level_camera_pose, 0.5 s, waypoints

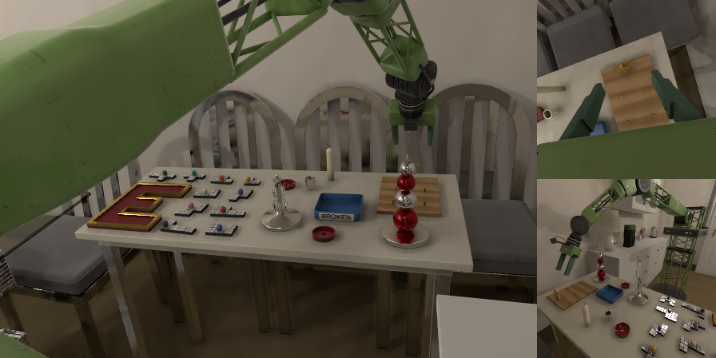R 354 446 1167, 19 86 48, 93 0 -36, 77. Base. Camera 601, -4 41 91, 100 10 0
R588612542519586548593500464077 B500500500

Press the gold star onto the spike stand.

R589622547513586548596500473077
